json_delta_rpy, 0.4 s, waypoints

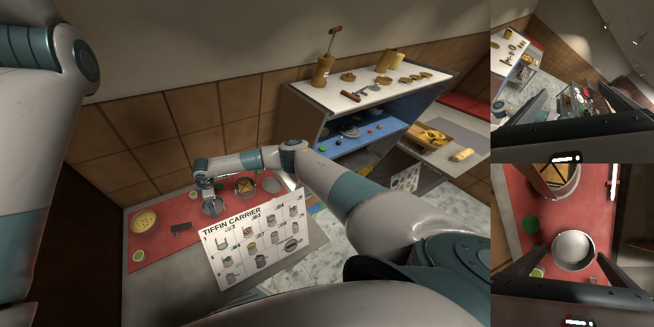R 558 33 73, 0 0 -100, -100 0 0, 128. L 342 -86 990, -23 -94 -24, -63 -5 77, 128. Head -15 48. Camera 133 -20 807, 64 -17 -74, -26 -97 0

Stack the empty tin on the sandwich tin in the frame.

{"right": {"position": {"x": 0.6, "y": -1.9, "z": -24.4}, "rotation": {"roll": -0.1, "pitch": -0.2, "yaw": -0.2}}, "left": {"position": {"x": 0.0, "y": 0.1, "z": 0.0}, "rotation": {"roll": 0.1, "pitch": 0.0, "yaw": 0.0}}}
